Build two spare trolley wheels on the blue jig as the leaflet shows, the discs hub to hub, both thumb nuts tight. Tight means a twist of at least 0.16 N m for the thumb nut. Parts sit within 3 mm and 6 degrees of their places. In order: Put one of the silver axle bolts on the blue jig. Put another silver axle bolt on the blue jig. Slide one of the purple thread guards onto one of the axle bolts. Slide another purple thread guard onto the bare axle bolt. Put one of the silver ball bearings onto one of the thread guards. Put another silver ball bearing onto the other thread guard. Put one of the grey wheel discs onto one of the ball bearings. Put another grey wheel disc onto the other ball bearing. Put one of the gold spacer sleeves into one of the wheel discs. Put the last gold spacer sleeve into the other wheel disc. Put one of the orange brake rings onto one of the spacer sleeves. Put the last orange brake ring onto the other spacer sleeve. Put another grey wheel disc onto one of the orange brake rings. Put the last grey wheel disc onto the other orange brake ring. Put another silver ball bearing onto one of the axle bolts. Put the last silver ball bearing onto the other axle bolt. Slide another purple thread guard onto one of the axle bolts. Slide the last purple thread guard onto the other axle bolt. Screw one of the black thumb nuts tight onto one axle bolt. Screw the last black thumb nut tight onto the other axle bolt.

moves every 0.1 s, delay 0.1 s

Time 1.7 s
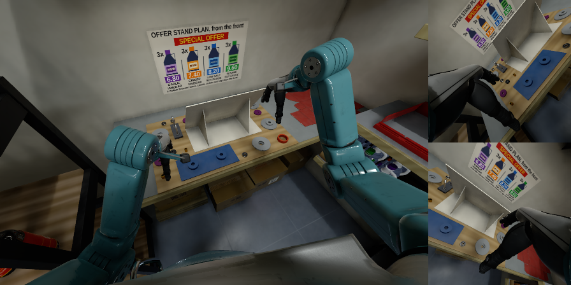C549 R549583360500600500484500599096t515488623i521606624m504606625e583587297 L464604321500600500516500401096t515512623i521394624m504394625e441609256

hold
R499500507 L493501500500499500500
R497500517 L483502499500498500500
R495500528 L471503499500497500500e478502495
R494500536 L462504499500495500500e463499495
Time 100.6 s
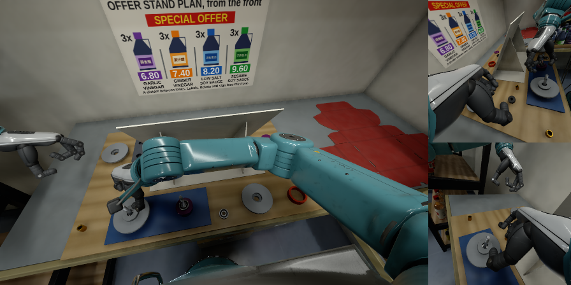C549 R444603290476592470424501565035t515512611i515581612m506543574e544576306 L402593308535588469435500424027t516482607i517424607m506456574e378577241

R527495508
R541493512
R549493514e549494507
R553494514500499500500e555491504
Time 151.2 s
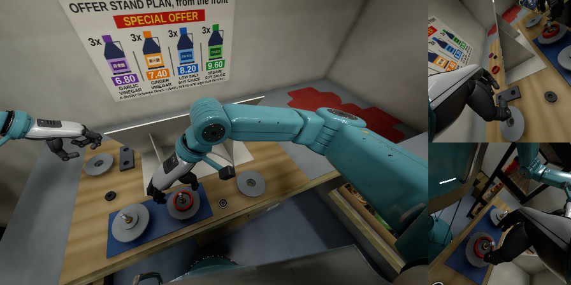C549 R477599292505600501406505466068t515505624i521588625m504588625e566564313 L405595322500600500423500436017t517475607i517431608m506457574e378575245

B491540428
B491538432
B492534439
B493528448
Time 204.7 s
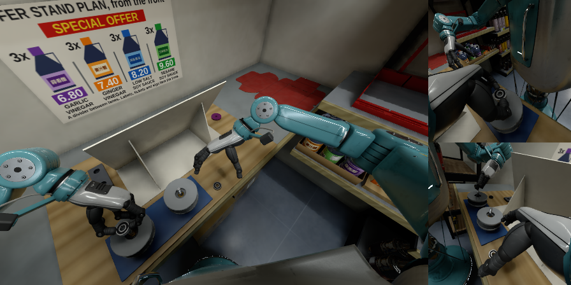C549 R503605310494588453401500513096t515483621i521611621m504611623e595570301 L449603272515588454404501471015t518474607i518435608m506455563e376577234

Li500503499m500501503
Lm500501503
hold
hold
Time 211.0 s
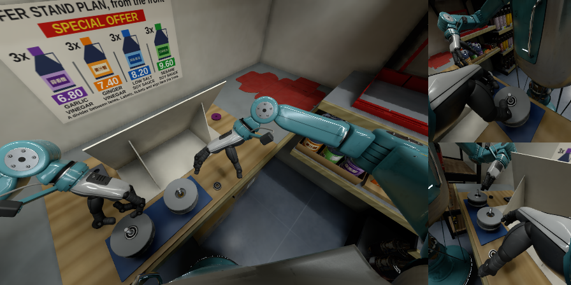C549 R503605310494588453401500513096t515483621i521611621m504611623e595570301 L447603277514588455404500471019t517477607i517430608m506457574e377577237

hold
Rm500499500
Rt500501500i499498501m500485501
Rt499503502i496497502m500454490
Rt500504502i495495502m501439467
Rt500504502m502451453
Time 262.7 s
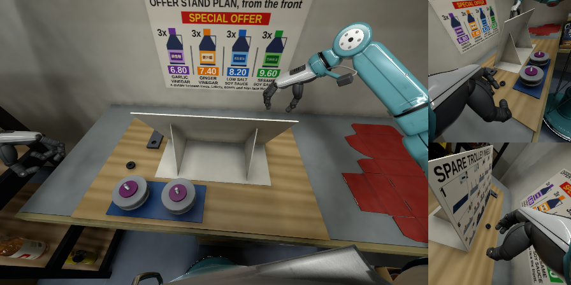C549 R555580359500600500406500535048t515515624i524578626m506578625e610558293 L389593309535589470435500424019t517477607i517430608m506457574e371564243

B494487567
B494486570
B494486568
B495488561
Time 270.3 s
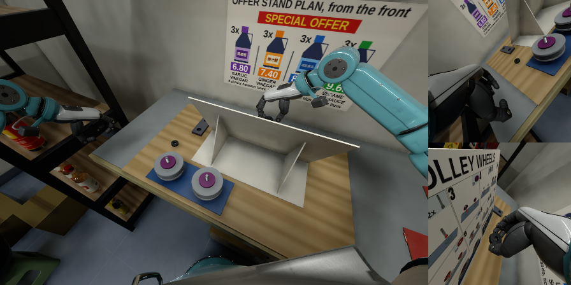C549 R546586352500600500419500558024t515525624i524565626m506564625e613562290 L407597341501600498435500424019t517477607i517430608m506457574e381569257

R477465488500503500500
R477465488
R477466487500502500500
R478466487500503500500e486483516
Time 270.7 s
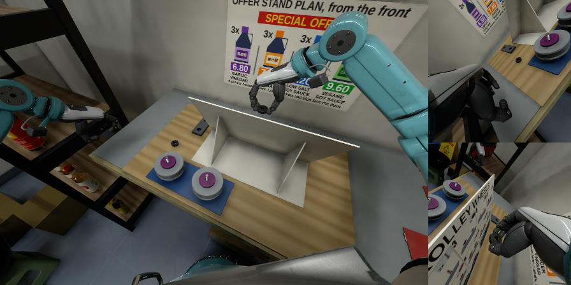C549 R535569346500600500421500561024t515525624i524565626m506564625e606557298 L408598342500600500435500424019t517477607i517430608m506457574e382570258

R478465487 L500500500
R478465487500502501500
R480469488500502501500
R483474489499502500500
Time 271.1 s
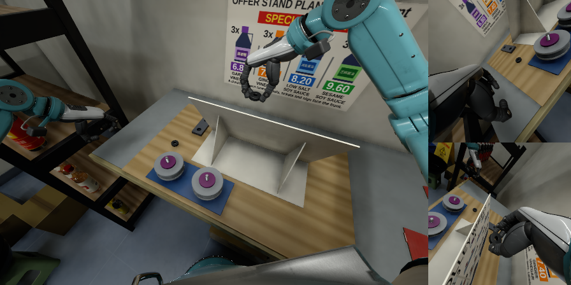C549 R527556341500600500423500564024t515525624i524565626m506564625e601551304 L408598342500600500435500424019t517477607i517430608m506457574e382570258

R489482493
R495492497
hold
hold
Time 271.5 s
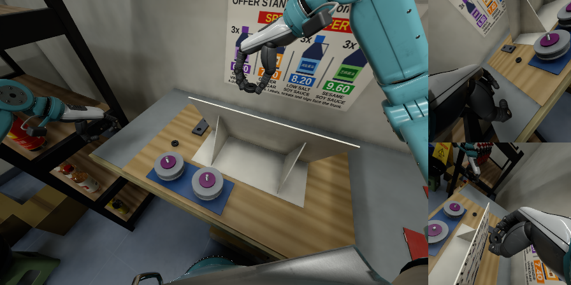C549 R523550339500600499424501565024t515525624i524565626m506564625e596546307 L408598342500600500435500424019t517477607i517430608m506457574e382570258

B500501499
B498505493
B495513482
B492522468
B490531456
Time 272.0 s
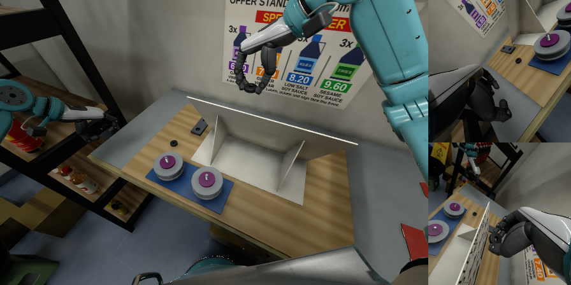C549 R523550339500600499424501565024t515525624i524565626m506564625e595546307 L408598342500600500435500424019t517477607i517430608m506457574e381570258

B488539445
B486545437
B485549431
B484552427
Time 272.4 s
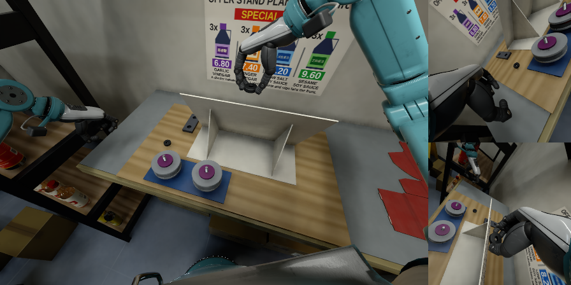C549 R523550339500600499424500565024t515525624i524565626m506564625e596546307 L408598342500600500435500424019t517477607i517430608m506457574e381570258

B484553425
B485552427
B485549431
B486545437
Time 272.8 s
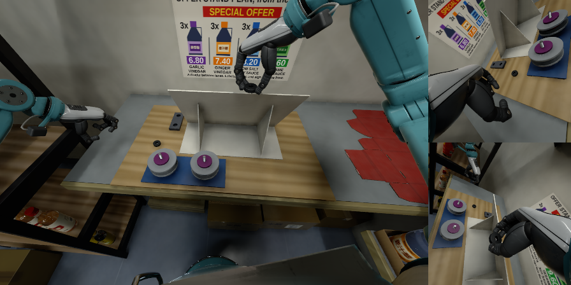C549 R523550339500600499424500565024t515525624i524565626m506564625e596546307 L408598342500600500435500424019t517477607i517430608m506457574e382570259

B488539445
B490531455
B493522467
B495514480
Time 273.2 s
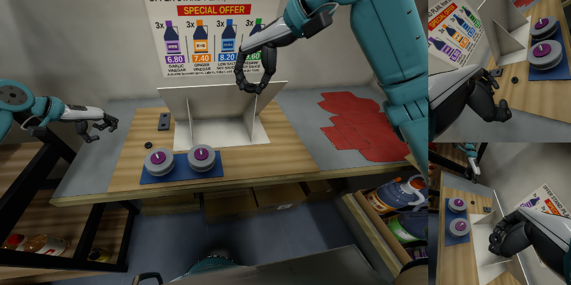C549 R523550339500600499424500565024t515525624i524565626m506564625e596546308 L408598342500600500435500424019t517477607i517430608m506457574e382570259

B498505492
hold
hold
hold
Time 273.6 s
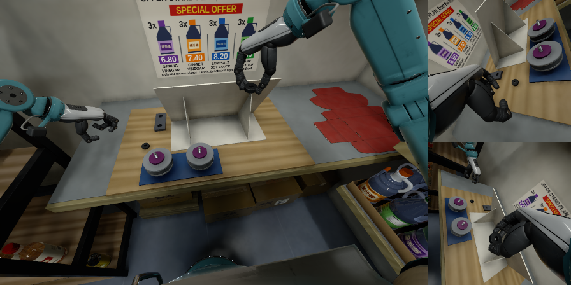C549 R523550339500600499424500565024t515525624i524565626m506564625e596546307 L408598342500600500435500424019t517477607i517430608m506457574e382570259

Ri498491497m500496499
hold
hold
R499501500
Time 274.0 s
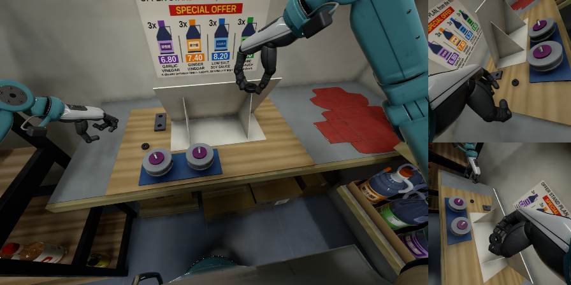C549 R523550339500600499424501565024t515525624i524565625m506565625e596546307 L408598342500600500435500424019t517477607i517430608m506457574e382570259

R495507499
R489514499
R482523499
R477529498
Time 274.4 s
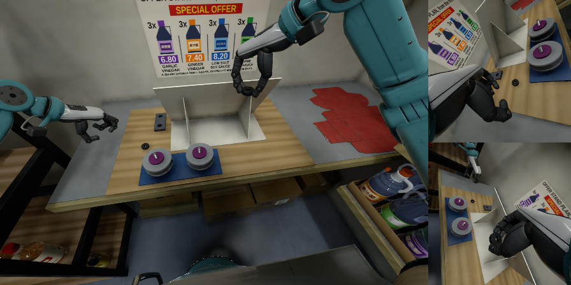C549 R521553338500600499424501565024t515525624i524565625m506565625e595548308 L408598342500600500435500424019t517477607i517430608m506457574e381570259

R475533497
R475533496
R475532497
R475532497500501501500
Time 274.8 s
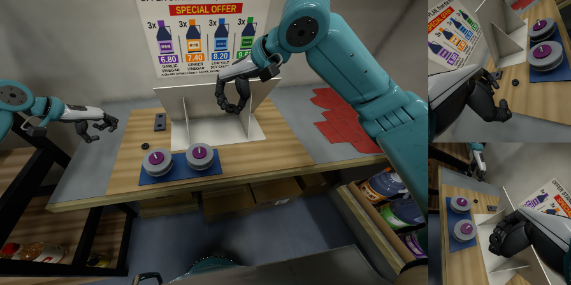C549 R511566337500600499424501565024t515525624i524565625m506565625e590554309 L408598342500600500435500424019t517477607i517430608m506457574e382570258

R475533497
R476534498
R477534499
R477534498
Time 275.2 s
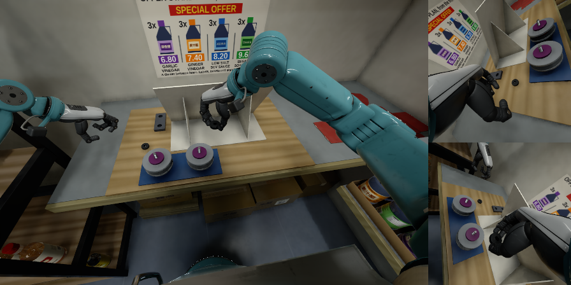C549 R500580336500600499424500566024t515525624i524565625m506565625e584562309 L408598342500600500435500424019t517477607i517430608m506457574e381570258

R477535498
R479534498
R484526498
R489517498
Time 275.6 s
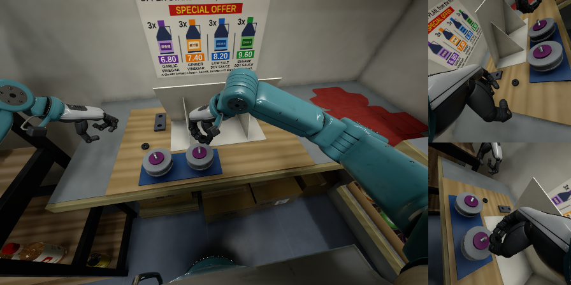C549 R490595336500600499425501566024t515525624i524565625m506565625e577570309 L408598342500600500435500424019t517477607i517430608m506457574e382570258

R495508499
hold
R500500500
hold
hold
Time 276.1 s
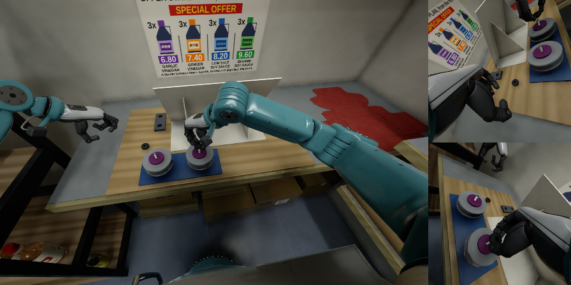C549 R487600335499600499424500566024t515525624i524565625m506565625e575572308 L408598342500600500435500424019t517477607i517430608m506457574e381570258

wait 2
Re503492503
Re507481507
Re508475508
Re507473508
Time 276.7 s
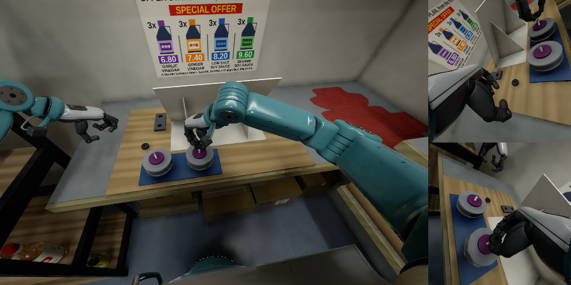C549 R487599335499600499424500565024t515525624i524565625m506565625e576569309 L408598342500600500435500424019t517477607i517430608m506457574e381570258

Re506472507
Re504479505
hold
hold
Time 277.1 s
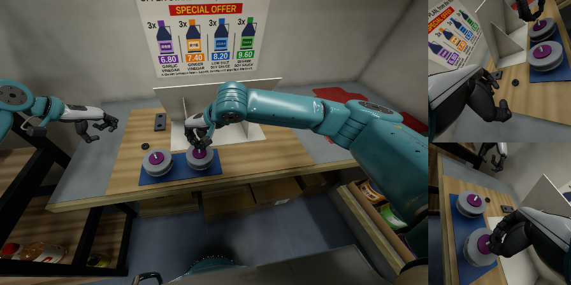C549 R487599335499600499424500566024t515525624i524565625m506565625e579558312 L408598342500600500435500424019t517477607i517430608m506457574e381570258

hold
R500502501
R499504501501500500500
R499506500
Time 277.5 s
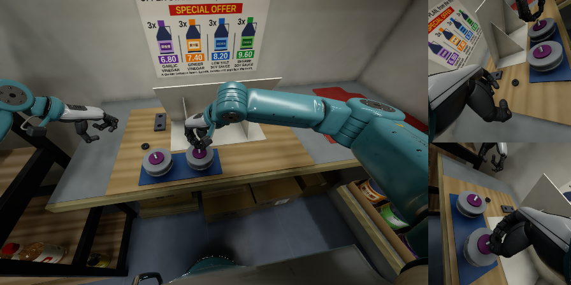C549 R487600336499600499424500566024t515525624i524565625m506565625e579558312 L408597342500600500435500424019t517477607i517430608m506457574e381570258

R500507500
R500507500
R500507500
hold
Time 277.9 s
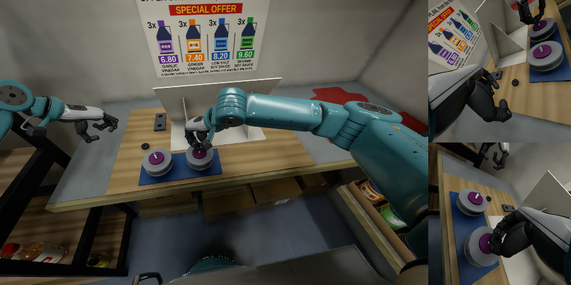C549 R487603335499600500424500566024t515525624i524565625m506565625e579559312 L408597342500600500435500424019t517477607i517430608m506457574e381570258

R500502500
hold
hold
R500503500t502515496m499495498
R500506500t502516496m499494498
